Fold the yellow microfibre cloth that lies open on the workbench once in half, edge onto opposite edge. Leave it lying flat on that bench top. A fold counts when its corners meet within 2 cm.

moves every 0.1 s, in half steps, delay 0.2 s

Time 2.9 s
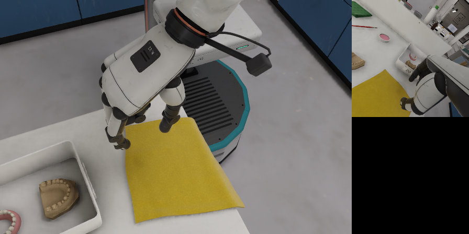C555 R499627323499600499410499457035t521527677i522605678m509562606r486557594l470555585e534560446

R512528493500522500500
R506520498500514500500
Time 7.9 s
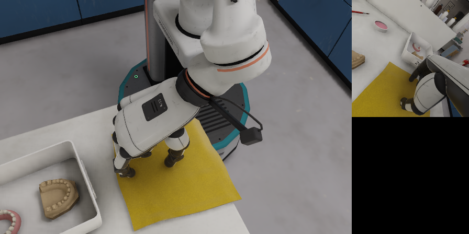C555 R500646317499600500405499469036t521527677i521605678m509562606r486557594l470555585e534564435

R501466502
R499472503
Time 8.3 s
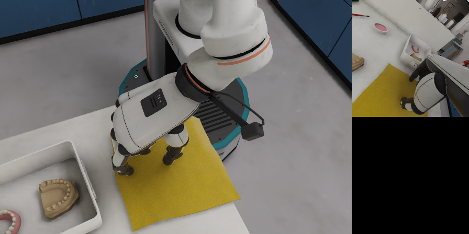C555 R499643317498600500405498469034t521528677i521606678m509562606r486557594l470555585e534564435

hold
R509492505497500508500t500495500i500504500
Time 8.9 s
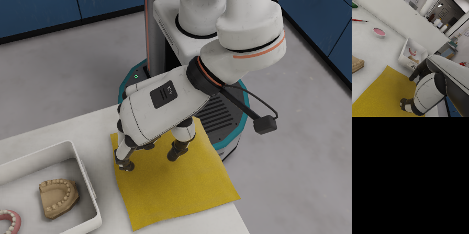C555 R501640318490599497405490470040t521524677i521609678m509562606r486557594l470555585e535563437

R554494514492500532500
R566496513491500536500
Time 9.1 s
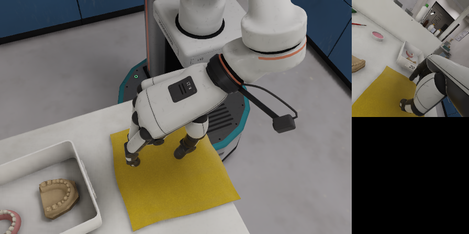C555 R505638319480598494406479472042t521523677i521610678m509562606r486557594l470555585e538562439

R573498514490500539500
R575500514490500539500
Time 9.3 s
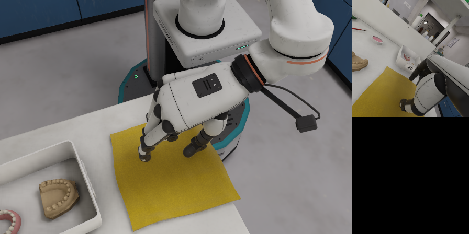C555 R511637321468594490410467473042t521523677i521610678m509562606r486557594l470555585e541562440

R570504516490500537500
R565512520490502537500
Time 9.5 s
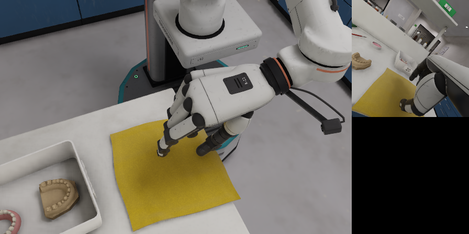C555 R518637322455588486416453474042t521523677i521610678m509562606r486557594l470555585e545563439

R560518523491502536500
R557528522491500536500
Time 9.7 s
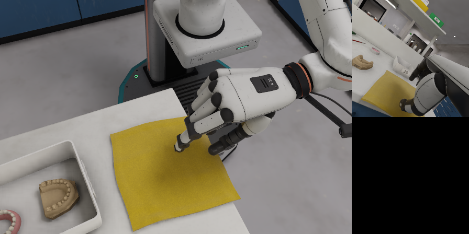C555 R525637324443580482423440477042t521523677i521610678m509562606r486557594l470555585e549564437

R551534522491500534500
R541538520493502529500
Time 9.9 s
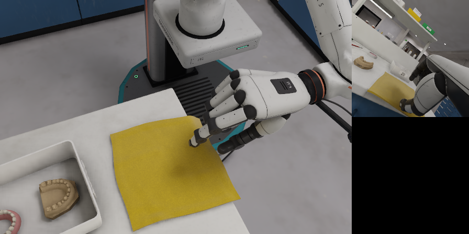C555 R531638326433571479432429479042t521523677i521610678m509562606r486557594l470555585e554567434

R530536514494502522500
R519536509496502517500
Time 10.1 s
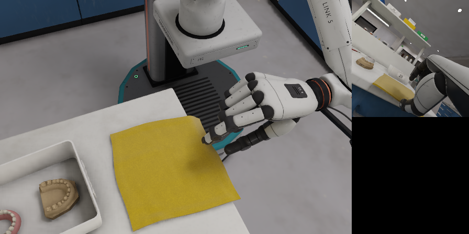C555 R536641328424561476442421482042t521523677i521610678m509562606r486557594l470555585e559570431

R509534507498502512500
R504532505499502507500
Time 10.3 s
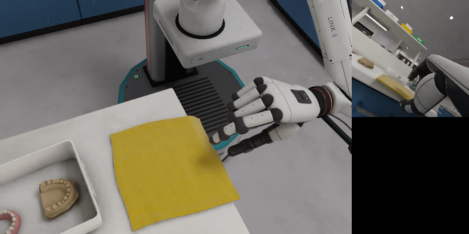C555 R539645329420554475448416484042t521523677i521610678m509562606r486557594l470555585e563574427

R503528503
R501518502
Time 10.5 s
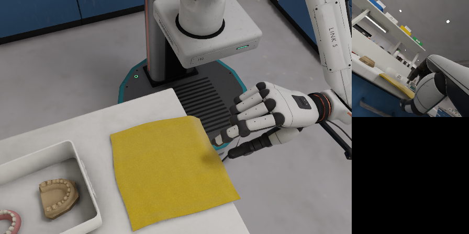C555 R540648330418551475451414485042t521523677i521610678m509562606r486557594l470555585e565577424

R498504501500500500500
hold
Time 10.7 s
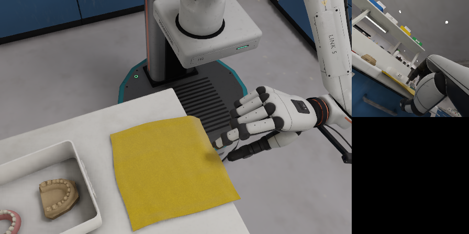C555 R540651330417550475452413486042t521523677i521610678m509562606r486557594l470555585e567579422

hold
R484502504t500504500i500497500
R469506504t500507500i500494500
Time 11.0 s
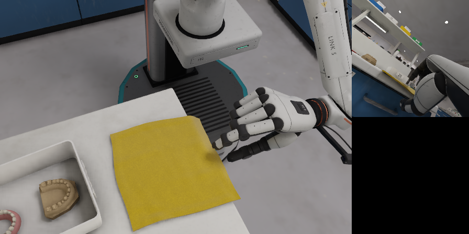C555 R540651330417550475452413486042t521523677i521610678m509562606r486557594l470555585e567579422

R465504500
R470500495t500505500i500494500
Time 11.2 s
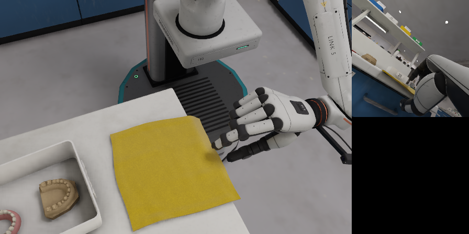C555 R539652330417550475452413486041t521524677i521610678m509562606r486557594l470555585e567579422

R475498493t500504500i500494500
R477498492t500504500i500494500
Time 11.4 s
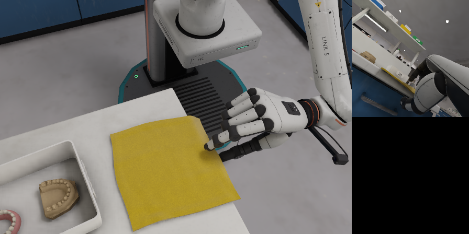C555 R535653330417550475452413485034t521529677i521606678m509562606r486557594l470555585e565579422

R486498497t500504500i500494500
R494496500t500504500i500494500
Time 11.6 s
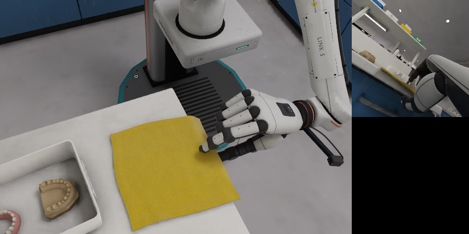C555 R533653329417550475452413485030t521531677i522603678m509562606r486557594l470555585e564578421

R499494503t500504500i499494500
R501492502t500504500i499494500
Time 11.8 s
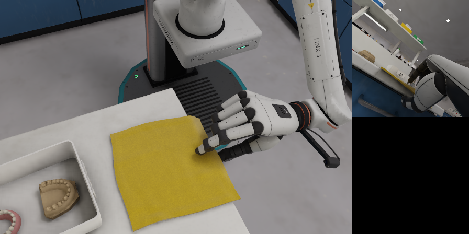C555 R531653328417550475452413485026t521533677i522599678m509562606r486557594l470555585e563578421

R503492501t500504500i500493500
R501492502t500505500i501493500
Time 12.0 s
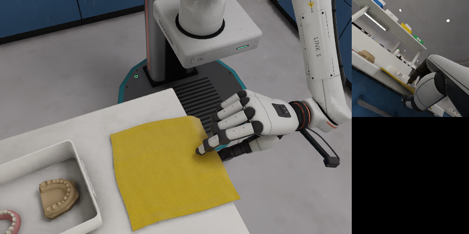C555 R531652328417550475452413485022t521536677i522596679m509562606r486557594l470555585e563578421

R502492504t500505500i501493500
R502490504t500505500i501493500
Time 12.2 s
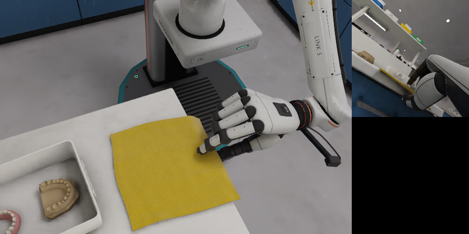C555 R531651328417550475452413485018t521538677i521592679m509562606r486557594l470555585e563578422

R503490503t500505500i501493500
R503492503t500505500i501493500
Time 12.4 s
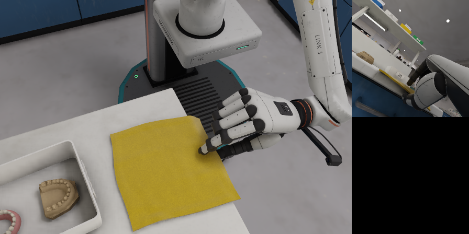C555 R531651328417550475452413485012t522541677i522587679m509562606r486557594l470555585e563577422

R501492502t500505500i501493500
Rt499505500i500493500
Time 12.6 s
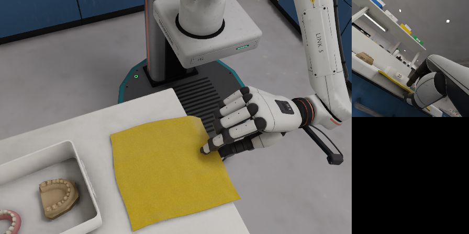C555 R532650329417550475452413485007t522544677i523583679m509562606r486557594l470555585e563577423

R499496503t499505500i500493499
Rt500505500i501493498
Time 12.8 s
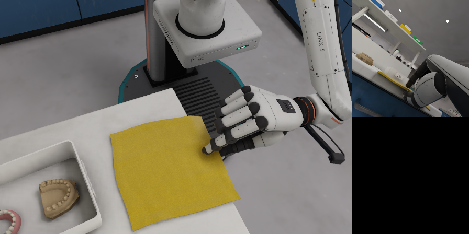C555 R532649329417550475452413485002t522547677i523579679m509562606r486557594l470555585e563577423

Rt500506500
Rt500506500
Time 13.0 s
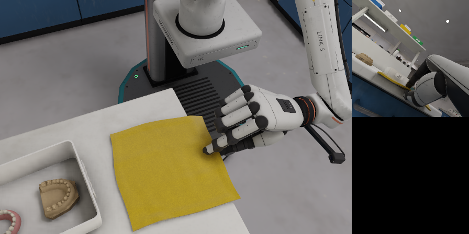C555 R532649329417550475452413485000t521550677i523575679m509562606r486557594l470555585e563576423

Rt500508499
Rt501507498i501494499m500500499r500500499
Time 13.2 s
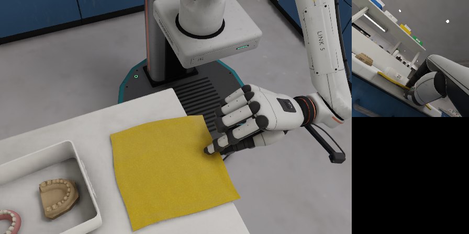C555 R532649329417550475452413485000t521551677i524574678m509562606r486557594l470555585e563576423

Rt501511496i501488496m500500496r500500496l500501497
Rt501515495i502484495m500499495l501500496
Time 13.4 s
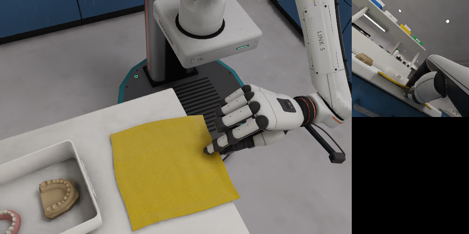C555 R532649329417550475452413485000t521554678i524576679m509562606r486557594l470555585e563576423

Rm500500495r500500496l501501496
Rm500500495r500500496l501501496
